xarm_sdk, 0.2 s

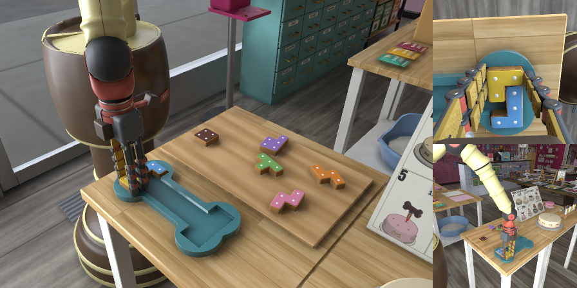R 336 -450 38, 0 0 -100, -91 41 0, 50. Camera 713 -966 569, -26 77 -58, 94 33 1
arm.set_servo_cartesian([336.1, -450.1, 38.2, -179.9, 0.0, -114.2])
arm.set_gripper_position(321)

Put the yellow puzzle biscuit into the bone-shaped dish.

arm.set_servo_cartesian([335.7, -450.3, 36.7, -180.1, 0.1, -114.2])
arm.set_gripper_position(418)
